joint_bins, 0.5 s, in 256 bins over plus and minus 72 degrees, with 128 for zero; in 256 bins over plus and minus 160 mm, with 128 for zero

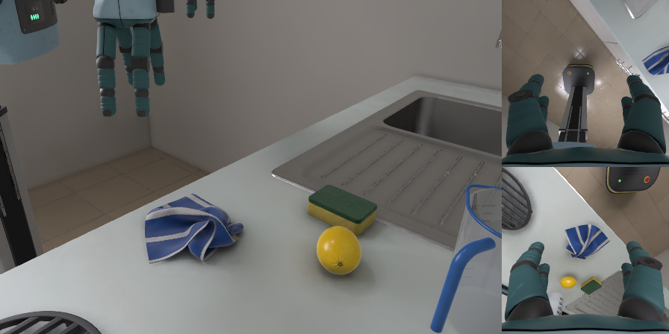R joints 5 120 -4 106 -62 83 104, 394 -438 217, 1 0 -100, 3 100 0, 112, tips 19 -66 131, 19 66 131, -19 66 131, -19 -66 131. L joints 118 -8 -96 55 -62 98 -27, 467 -86 284, 0 0 -100, 0 -100 0, 112, tips 19 66 131, 19 -66 131, -19 -66 131, -19 66 131. Torso joints 738. Camera 490 -929 359, 10 88 -46, 100 -9 4

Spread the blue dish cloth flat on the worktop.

162 104 84 139 88 111 158 255 128 128 128 128 128 128 128 128 128 128 128 128 128 128 128 128 128 128 128 255 128 128 128 128 128 128 128 128 128 128 128 128 128
